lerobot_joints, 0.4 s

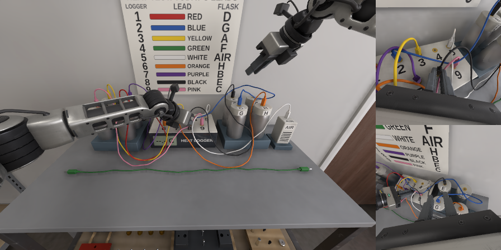R joints 118 47 -94 76 -79 68 4, 608 -239 1103, 61 30 -74, 46 -89 2, 24. L joints 87 20 -89 78 -116 44 32, 631 -27 902, 61 -47 -64, -60 -80 0, 11. Torso joints 297. Base. Head -3 31. Camera 129 -4 1192, 85 -4 -52, -4 -100 0
{"right_j1.pos": 117.8, "right_j2.pos": 46.7, "right_j3.pos": -93.6, "right_j4.pos": 76.3, "right_j5.pos": -79.0, "right_j6.pos": 68.1, "right_j7.pos": 4.0, "right_grip.pos": 22, "left_j1.pos": 87.2, "left_j2.pos": 20.0, "left_j3.pos": -88.6, "left_j4.pos": 78.4, "left_j5.pos": -116.1, "left_j6.pos": 44.1, "left_j7.pos": 31.5, "left_grip.pos": 10, "t1.pos": 296.5, "forward.pos": 0.0, "left.pos": 0.0, "turn_left.pos": 0.0, "pan.pos": -2.5, "tilt.pos": 31.5}

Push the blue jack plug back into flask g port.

{"right_j1.pos": 121.2, "right_j2.pos": 53.1, "right_j3.pos": -102.7, "right_j4.pos": 101.8, "right_j5.pos": -100.3, "right_j6.pos": 62.1, "right_j7.pos": 42.4, "right_grip.pos": 22, "left_j1.pos": 87.4, "left_j2.pos": 19.9, "left_j3.pos": -88.7, "left_j4.pos": 78.2, "left_j5.pos": -116.0, "left_j6.pos": 44.5, "left_j7.pos": 31.4, "left_grip.pos": 0, "t1.pos": 295.3, "forward.pos": 0.0, "left.pos": 0.0, "turn_left.pos": 0.0, "pan.pos": -2.4, "tilt.pos": 31.6}
